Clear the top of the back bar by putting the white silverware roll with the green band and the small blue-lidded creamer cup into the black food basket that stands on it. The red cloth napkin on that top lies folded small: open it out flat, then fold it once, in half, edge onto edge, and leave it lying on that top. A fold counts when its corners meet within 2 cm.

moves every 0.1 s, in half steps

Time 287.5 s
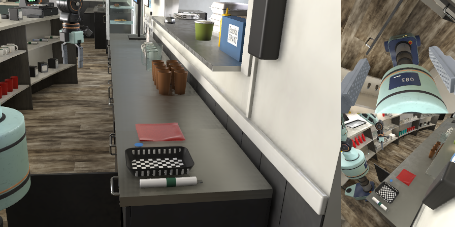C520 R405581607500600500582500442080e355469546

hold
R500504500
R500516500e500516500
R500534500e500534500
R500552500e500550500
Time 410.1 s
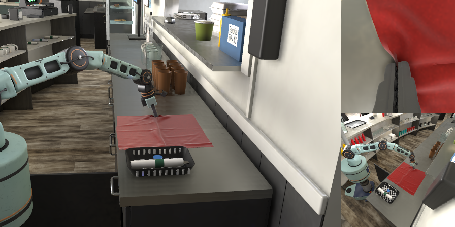C520 R490663676533594509519502402002e403577611

R505510489
hold
hold
hold
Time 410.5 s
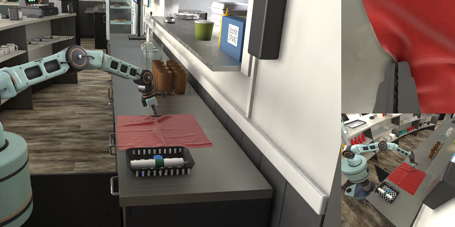C520 R491663675533594509519502402002e404576611

R500510496
hold
hold
hold
R501492487504500502500
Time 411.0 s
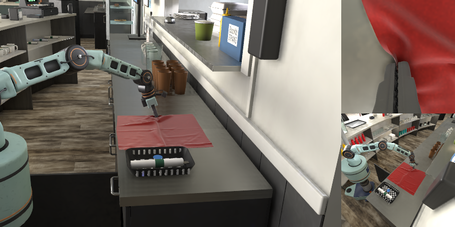C520 R491663675533594509519502402002e403576611

R504472476506500502500
R506444461512502503500
R508418451514500504500
R508410440516500503500
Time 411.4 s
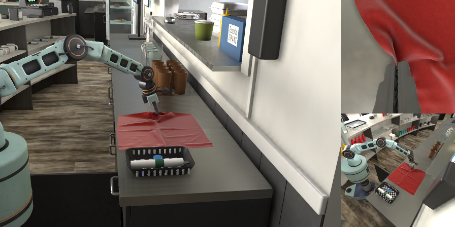C520 R492654669532594514519509402002e403564608

R509412434516500503500
R510418426516500503500
R510422422515500505500
R513430414515500505500
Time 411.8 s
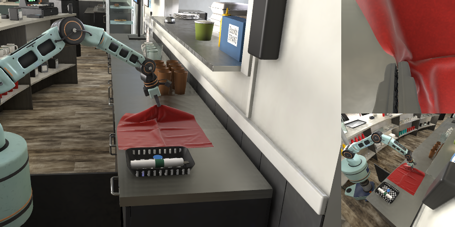C520 R494641657530593523518518403002e404546597

R514438408515500505500
R514450403516500503500
R515460400518500504500
R515472395518500504500
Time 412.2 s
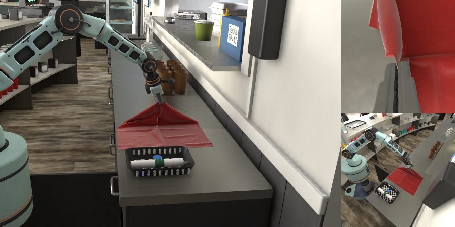C520 R497633641528590532518528406002e407533583

R516482393518500504500
R516496393518500504500
R515508395516500503500
R516522398516500503500
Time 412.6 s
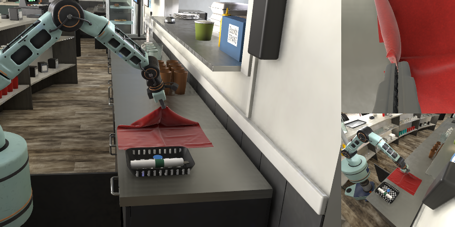C520 R500633623527587541517537409002e413527565

R515534400518500504500
R515544404518500504500
R514554408518500504500
R513564416518500504500
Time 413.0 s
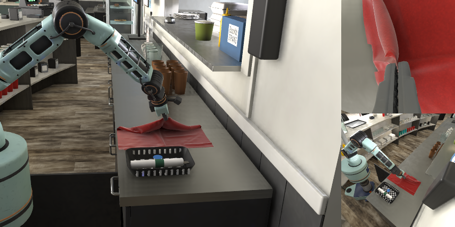C520 R502640608525583549516546413002e420529548

R512572422518500504500e551552398
R511578429518500504500
R510580437516500503500
R506572450514500502500
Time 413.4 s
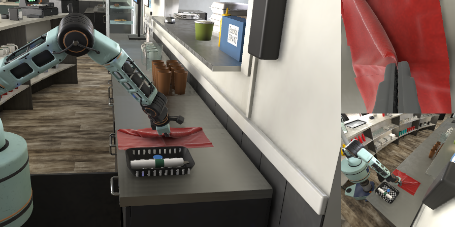C520 R504653596523579557515555418002e429538531

R505558463513500501500
R502534479
R500516489
hold
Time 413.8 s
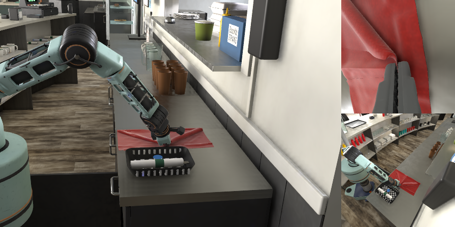C520 R505659593523576560515558420002e433546523

hold
R500500500
hold
R500500496
R501500487
R503500484500500500514
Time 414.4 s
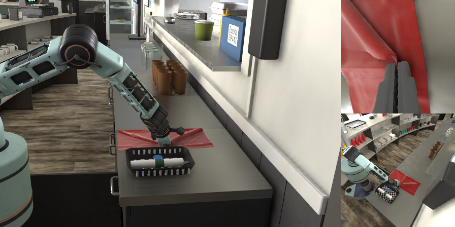C520 R505659592523576560515558420002e433546522

R501498487
hold
hold
hold
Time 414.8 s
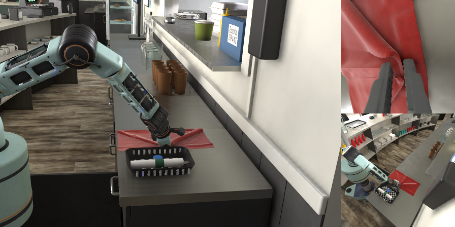C520 R505659591523576560515558420015e433546521

hold
R501500498
R498492495
R498490495
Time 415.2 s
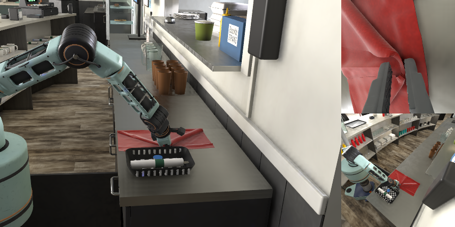C520 R505658590523576560515558420016e433545521

hold
hold
hold
hold
R497480492
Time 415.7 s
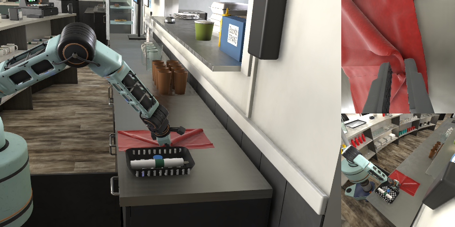C520 R505658590523576560515558420016e432545521

R495462487498500499507
R498442495485498500500
R504436515470494500517
R517440542454492502500e460442662
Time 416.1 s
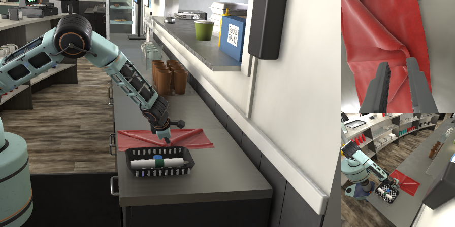C520 R505650589522580555516553417030e428537527

R525450563443492501500e463468680
R534458578438494502507e470500685
R541468596441496500500
R544478611447500501503
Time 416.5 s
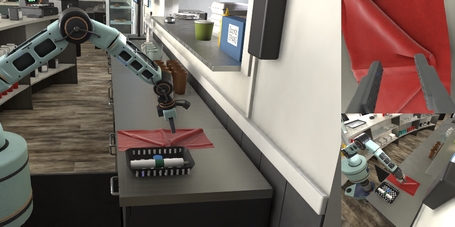C520 R509643600520594529520525405040e423535556

R542488614456502501500
R534494602465502500500
R526498581474502500500
R516500553483502499500
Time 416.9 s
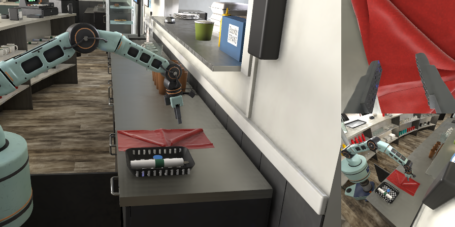C520 R516642617519598507519504402043e423550577

hold
hold
hold
hold
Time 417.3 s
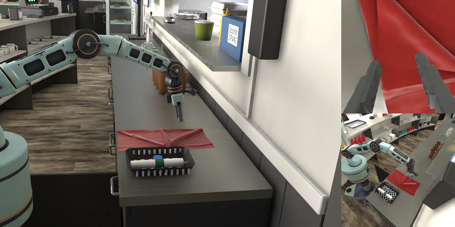C520 R517642621519598503518500402043e423554581

R477510492501508507507
R453522482499516517517
R422538473499528528500
R408550466498532534500
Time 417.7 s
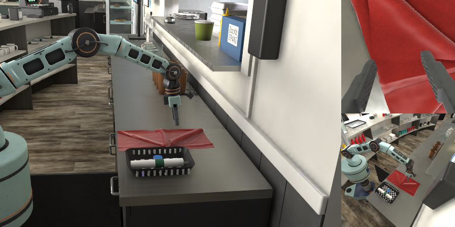C520 R510645619512599502511501401060e422552581

R422564473499528528500
R447570481
R475564491
R490552498
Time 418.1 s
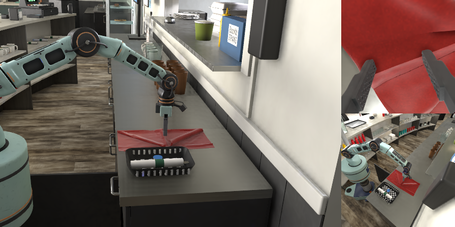C520 R500656615501600500499500400060e423553581

R496530498
hold
hold
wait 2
R496504498
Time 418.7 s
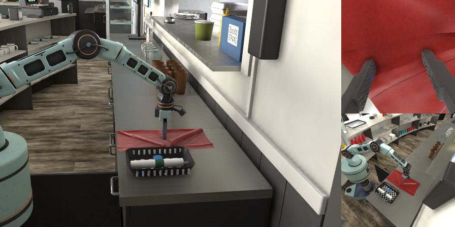C520 R500660615500600500499500400060e423555581

R480504496
R460504491
R436504487
R421504485
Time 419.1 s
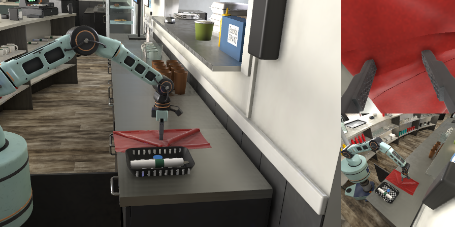C520 R495660614501600500499500400059e421550581

R413504484501500503500
R409504484
R409504482
R409504482
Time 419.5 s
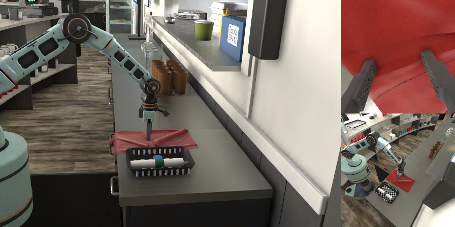C520 R481660611500600500498500400059e414540581

R409504484
R409506484
R409506484
R411506485
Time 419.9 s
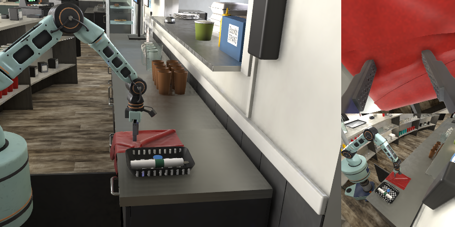C520 R467660608500600500499500400059e407531580

R421504485
R435504489
R457506492
R476506496
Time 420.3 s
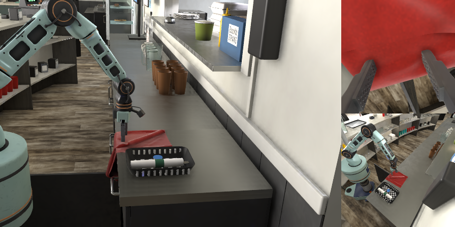C520 R456660606500600500499500400059e402526580

hold
hold
hold
hold
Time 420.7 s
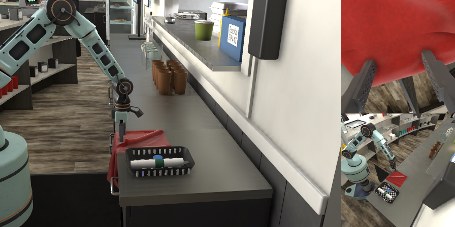C520 R455660605500600500499500400059e401525580

hold
hold
hold
hold
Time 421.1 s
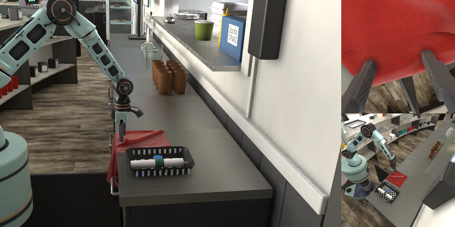C520 R455660605500600500499500400059e402525580

hold
hold
hold
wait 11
R502504501
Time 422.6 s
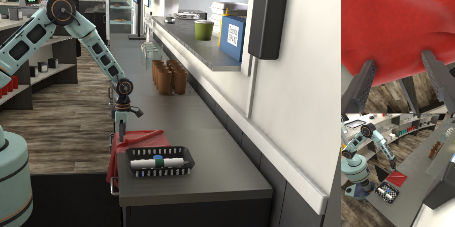C520 R455660605500600500499500400059e402525580

R517504505
R539504510
R563506516500502500500
R576504520
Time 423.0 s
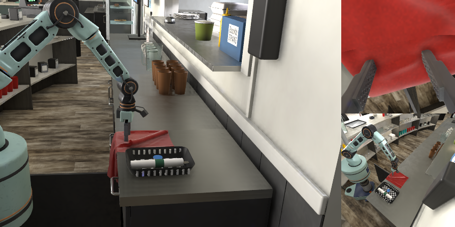C520 R461660607500600500498500400059e404528580

R582504522
R585504524
R585504524
R585504526
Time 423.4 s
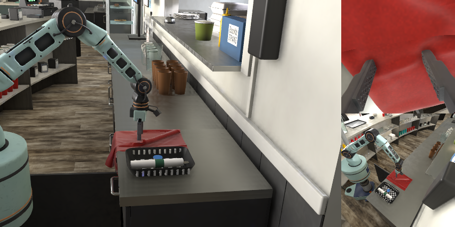C520 R473660611499600500498500400060e410536582

R583504530
R581504535
R578504541
R576504546
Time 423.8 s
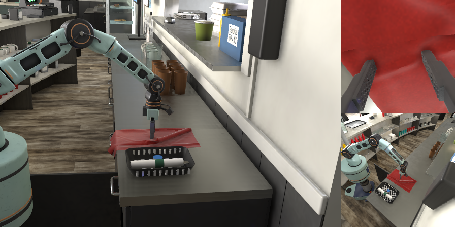C520 R488660617499600500498500400060e416546584

R572504549
R569504552
R560504548
R550504541
